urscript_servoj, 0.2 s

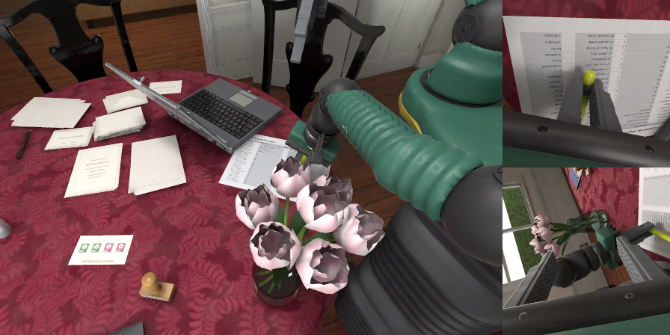R joints 103 43 23 98 29 90 -59, 241 -478 292, 57 70 -43, -20 -39 -90, 77. L joints -26 96 78 79 -104 66 147, 299 -330 35, 10 -23 -97, 59 -77 24, 11. Torso joints 662. Camera 590 65 590, -25 -61 -75, -92 40 -2
servoj([1.8042, 0.7445, 0.3991, 1.7130, 0.5061, 1.5685, -1.0314]) # right
rq_move(76) # right
servoj([-0.4483, 1.6800, 1.3633, 1.3872, -1.8215, 1.1539, 2.5622]) # left
rq_move(229) # left
set_torso([0.662])

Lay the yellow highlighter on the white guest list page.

servoj([1.8047, 0.7396, 0.4002, 1.7133, 0.5077, 1.5721, -1.0289]) # right
servoj([-0.4487, 1.7026, 1.3813, 1.3764, -1.8418, 1.1688, 2.5491]) # left
rq_move(241) # left
set_torso([0.660])
